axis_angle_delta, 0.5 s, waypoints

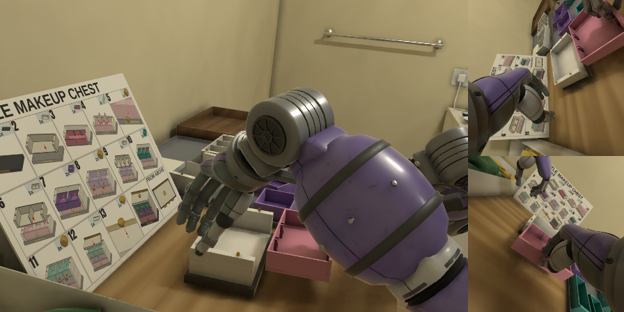R 506 39 75, 24 -6 -97, 97 5 24, 0, tips 16 40 123, 23 53 125, 7 53 125, -10 43 56. L 674 206 128, 39 18 -90, -42 91 0, 36, tips 15 -21 124, 21 -73 125, 4 -72 125, -13 -72 121. Base. Camera 500 728 426, 24 -92 -32, -95 -28 9

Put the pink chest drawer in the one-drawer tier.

right position: 0.3 0.1 -1.3; rotation: 0.67 -0.64 0.36 0.2; thumb: 0.4 3.3 -1.8; index: -0.5 -1.9 -1.0; middle: -0.3 -2.1 -1.4; ring: 0.0 -0.1 0.0
left position: 0.0 0.0 0.0; gripper: 3.6; thumb: 0.0 0.1 0.0; index: 0.0 0.0 0.0; middle: 0.0 0.0 0.0; ring: 0.0 0.0 0.0
base: 0.0 0.0 0.0
